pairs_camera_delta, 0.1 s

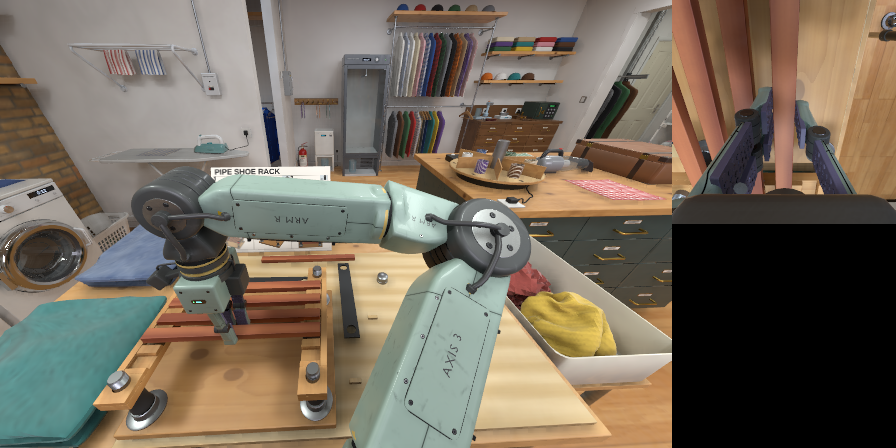R -182 182 394, 0 85 53, 4 53 -85, 19. Base. Camera 510, 0 -85 -52

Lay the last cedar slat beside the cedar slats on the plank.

position x=-1 y=+3 z=+2 grip=-19
